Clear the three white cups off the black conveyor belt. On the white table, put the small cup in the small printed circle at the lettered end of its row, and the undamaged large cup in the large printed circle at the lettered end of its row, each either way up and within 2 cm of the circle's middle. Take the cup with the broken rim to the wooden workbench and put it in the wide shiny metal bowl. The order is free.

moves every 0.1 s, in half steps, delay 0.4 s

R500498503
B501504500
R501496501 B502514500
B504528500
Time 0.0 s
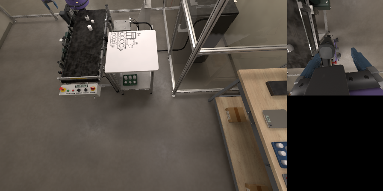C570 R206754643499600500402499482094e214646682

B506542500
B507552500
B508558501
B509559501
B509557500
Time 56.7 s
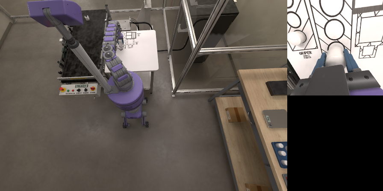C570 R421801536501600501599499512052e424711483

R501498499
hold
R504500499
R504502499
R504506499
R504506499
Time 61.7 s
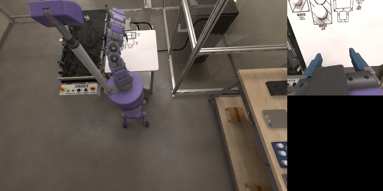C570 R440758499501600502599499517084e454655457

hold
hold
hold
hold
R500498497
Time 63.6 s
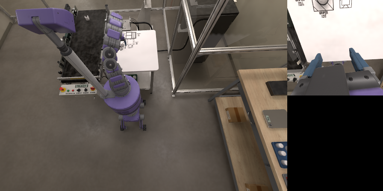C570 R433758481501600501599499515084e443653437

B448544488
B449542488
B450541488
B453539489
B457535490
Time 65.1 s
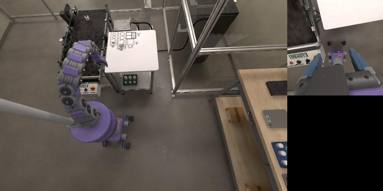C570 R391758420501600501600499505084e401654377

B494529493
B493534492
B492540491
B491545490
B490549489
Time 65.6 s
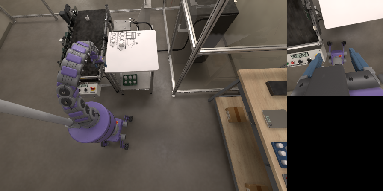C570 R385758419501600501600499504084e392654376

B488553488
B487558487
B487561486
B487564485
B487566485
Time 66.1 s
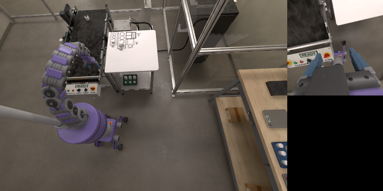C570 R366758417501600501600499500084e370654373

B486569485
B486570484
B485571484
B485571484
B486571484
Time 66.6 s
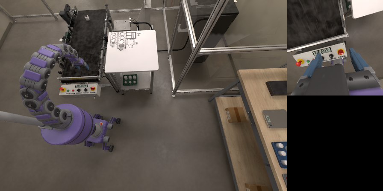C570 R338758414501600501600499495084e339654371

B486569484
B486567485
B487564485
B487563486
B487560487
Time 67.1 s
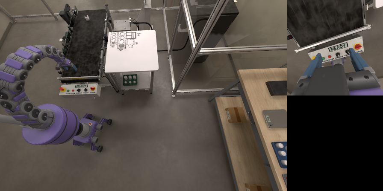C570 R307758413501600501599499488084e305654370

B488556487
B490552488
B491547489
B491542491
B492536492
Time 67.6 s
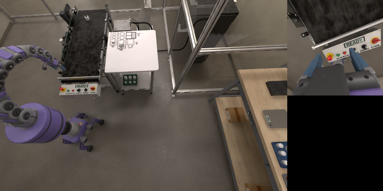C570 R276758414502600501598499483084e276654370

B493530493
B495525494
B496519496
B497513497
B498507498
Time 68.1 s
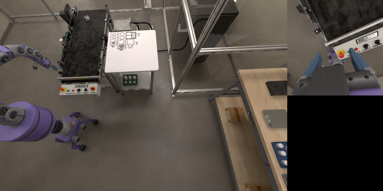C570 R259758416502600501598499479084e257654372

B501504499
B504508498
B507516495
B510526492
B513534489
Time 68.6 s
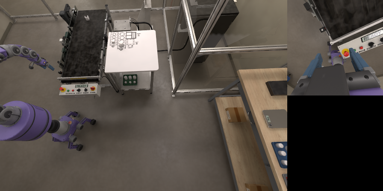C570 R253758416501600501598499478084e252654372

B517542487
B519547485
B522551483
B524555482
B525559481
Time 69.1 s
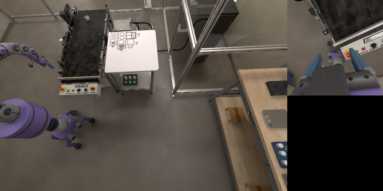C570 R248758424501600501597499475084e241654384

B525562480
B526563480
B527563480
B526562480
B525560481
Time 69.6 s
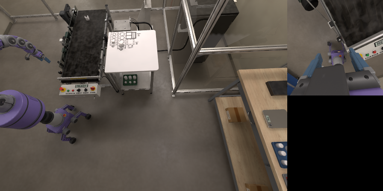C570 R234758445501600501595499469084e225654405

B523556483
B522552484
B519545485
B516539487
B513532490
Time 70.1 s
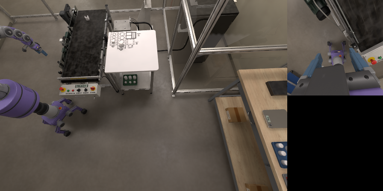C570 R219758469501600500592499462084e208654429

B510524493
B507516495
B503508497
B502503499
B504503499
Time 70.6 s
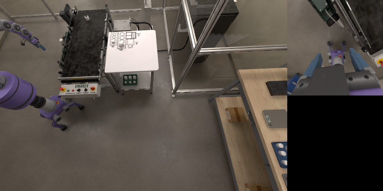C570 R211758485502600500590499457084e200654443

B508507498
B512512497
B517516496
B521519495
B525521494
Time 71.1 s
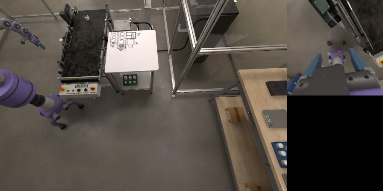C570 R212758489501600501590499456084e199654447

B529524494
B532527493
B535530492
B538532491
B542535490
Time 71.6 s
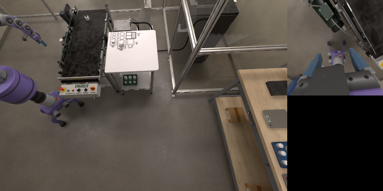C570 R211758502501600500589499455084e198654463

B545538490
B546540489
B548541489
B551543489
B553545488
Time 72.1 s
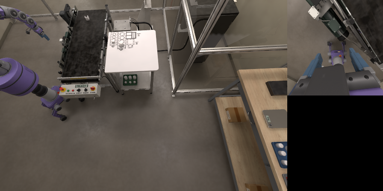C570 R214758530501600500587499452084e198654489

B553546487
B554546487
B555546488
B555547488
B556547487
